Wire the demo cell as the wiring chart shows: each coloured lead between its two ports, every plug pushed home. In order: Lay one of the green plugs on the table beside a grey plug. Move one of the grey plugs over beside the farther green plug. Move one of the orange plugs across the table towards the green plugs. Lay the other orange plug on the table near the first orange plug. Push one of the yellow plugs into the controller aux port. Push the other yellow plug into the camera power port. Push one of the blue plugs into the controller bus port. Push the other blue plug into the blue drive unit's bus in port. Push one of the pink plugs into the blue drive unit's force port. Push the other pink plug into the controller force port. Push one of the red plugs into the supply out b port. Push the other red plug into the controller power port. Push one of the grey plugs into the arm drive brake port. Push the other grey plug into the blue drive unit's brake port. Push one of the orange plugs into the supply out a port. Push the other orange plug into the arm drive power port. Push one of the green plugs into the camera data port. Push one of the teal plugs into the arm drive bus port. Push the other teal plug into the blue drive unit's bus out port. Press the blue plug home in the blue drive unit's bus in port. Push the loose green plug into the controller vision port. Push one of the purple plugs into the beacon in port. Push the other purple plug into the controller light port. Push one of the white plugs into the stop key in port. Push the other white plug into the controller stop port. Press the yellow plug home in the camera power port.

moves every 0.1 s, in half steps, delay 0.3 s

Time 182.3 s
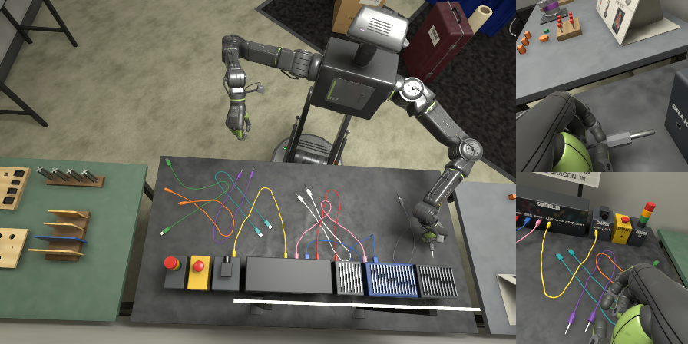C566 R501757405535593487465500406004t517533606i518561608m506544574r490540566l479539559e485740506 L698802307503593463400500494000t516462606i519447608m507455563r490457556l478458551e714741384

L499498482
L502496484
L500496487
hold
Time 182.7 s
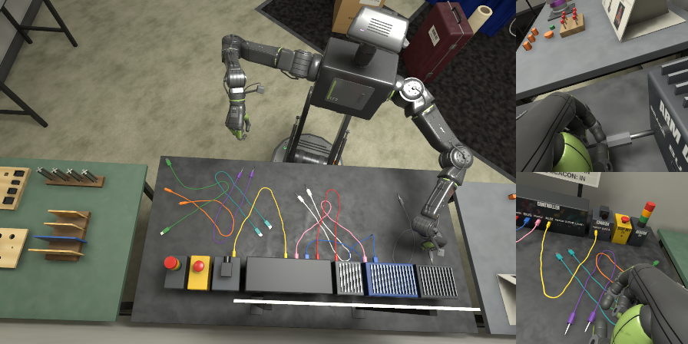C566 R501757405535593487465500406004t517533606i518561608m506544574r490540566l479539559e485740506 L696804300506595468401501485000t516462606i519447608m507455563r490457556l478458551e704744377

hold
hold
hold
L501498493497500500500
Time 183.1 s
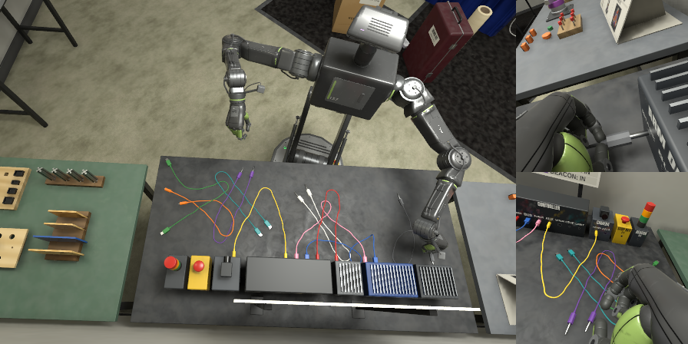C566 R501757405535593487465500406004t517533606i518561608m506544574r490540566l479539559e485740506 L696804298505595468401501485000t516462606i519447608m507455563r490457556l478458551e702744376

L498498483t502496498i501505497m500501501r500500501l501500501
R502498501 L495498481494500501500
L496496479492500501500
L498498480493500499500t502495498i501506497
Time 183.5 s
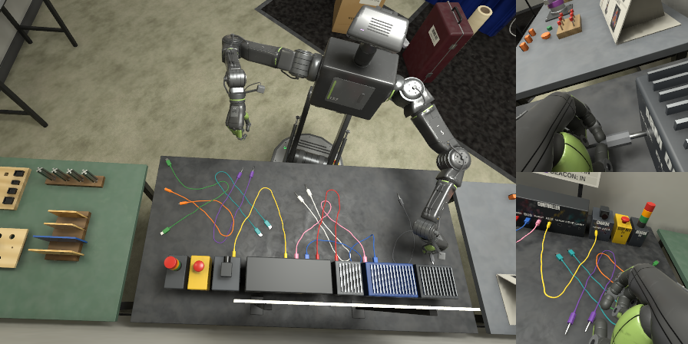C566 R501757405535593487465500406004t517533606i518561608m506544574r490540566l479539559e485740506 L696804297505594467401501485000t516462606i519446609m507455563r490457556l478458551e702744375

L498498480494500501500t502494498m500499499
Lt502494497i501507496r500500499
L495498486t503493497i502508496l500500499
hold
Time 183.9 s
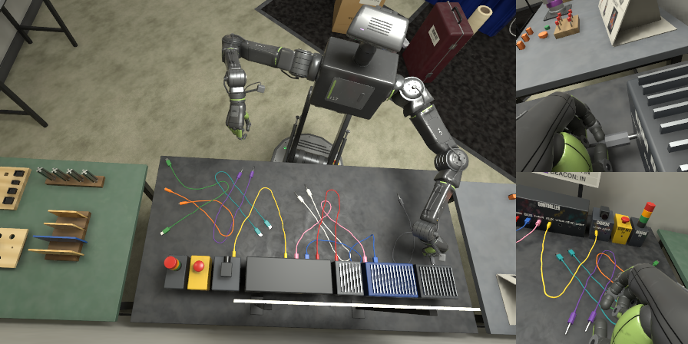C566 R501757406535593487465500406004t517533606i518561608m506544574r490540566l479539559e484740505 L696804294506593463401500485000t516462606i519446609m507456564r490457557l479458552e700745374

hold
L498496493
hold
L495496486
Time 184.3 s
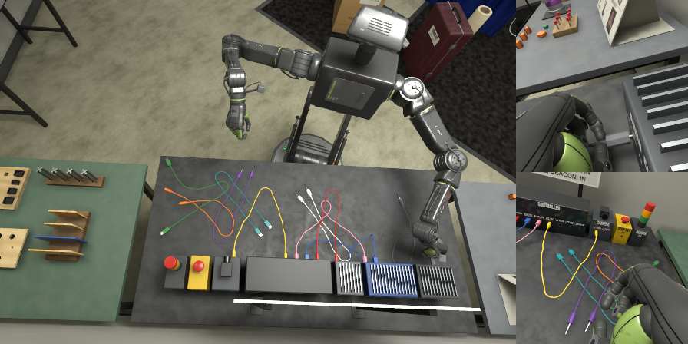C566 R501757406535593487465500406004t517533606i518561608m506544574r490540566l479539559e485740506 L696804293506593463401500485000t516461606i520446609m507455563r490457556l478458551e699745374

L493496479
L494496482
hold
hold
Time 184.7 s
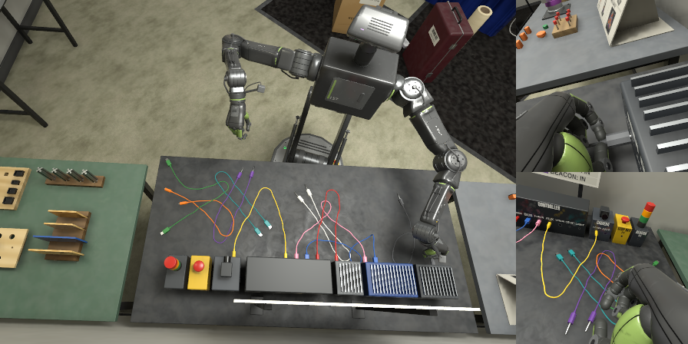C566 R501757406535593487465500406004t517533606i518561608m506544574r490540566l479539559e485740506 L696804292506593463401500484000t516461606i520446609m507455563r490457556l478458551e698745374

hold
L498496496t502495497i500507496l500500501
L501498506t501499498i499502497m500501504r500500503l501501503e515492507
L501498508t501504500i499496499m500502508r500503505l501502507
L500496510t501506500i499493499m500500508r500502505l500502504
